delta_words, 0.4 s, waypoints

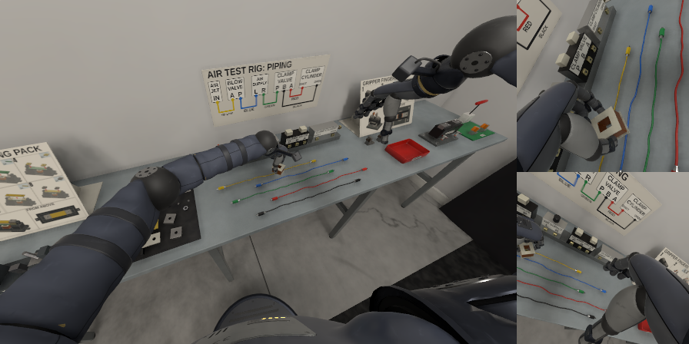R 301 264 400, 0 100 0, -18 0 98, 96, tips 15 -12 123, 21 106 124, 4 106 125, -13 107 122, -28 104 102. L 84 527 498, 0 100 0, -50 0 -87, 22, tips 15 -22 124, 15 -72 125, 6 -45 63, -10 -43 56, -22 -41 51. Base. Camera 621, 0 75 66, 100 0 0

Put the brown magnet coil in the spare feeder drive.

R up 1 near 1t500500500 L left 37 up 23 near 14 ccw 2 close 15t501486497i502513497m500500500r500500500l501500501 B500500500
